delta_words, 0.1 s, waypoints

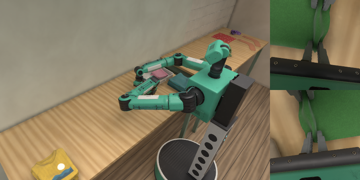R 122 1127 1394, 14 98 -16, -76 0 -65, 13. L 188 1127 1326, -14 98 17, 76 0 65, 14. Base. Camera 1946, 4 62 78, 100 -6 0

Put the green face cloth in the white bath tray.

R up 5 tipaway 0 close 6 L up 5 near 5 tipnear 1 close 6 B500500500
